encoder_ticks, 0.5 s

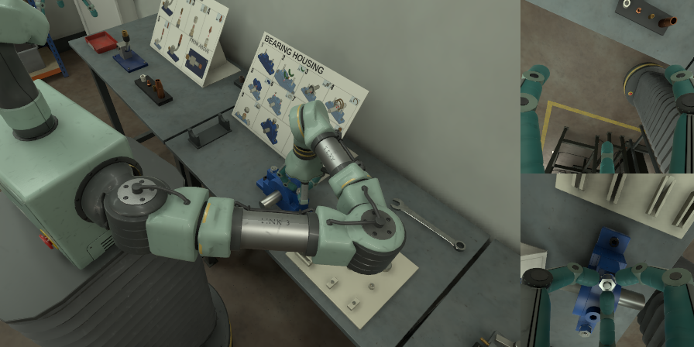R joints 81 60 -80 120 -131 115 43, 417 -295 83, 0 0 -100, -93 36 0, 22, tips 0 -19 132, 17 10 133, -17 10 132. L joints 154 71 -131 82 -135 148 -103, 379 555 324, 0 0 -100, 65 -76 0, 142, tips 0 82 147, 71 -41 147, -71 -41 147. Torso joints 362. Base. Camera -93 -565 792, 52 41 -75, 62 -78 0
2970,2734,1135,3415,555,3355,2533,22,0,-19,132,17,10,133,-17,10,132,3798,2855,558,2976,509,3735,873,142,0,82,147,71,-41,147,-71,-41,147,362,0,0,2048

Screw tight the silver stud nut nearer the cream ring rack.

3006,2734,1084,3415,580,3319,2234,22,0,-19,132,17,9,132,-16,9,132,3798,2856,558,2976,509,3735,873,142,0,82,147,71,-41,147,-71,-41,147,362,0,0,2048
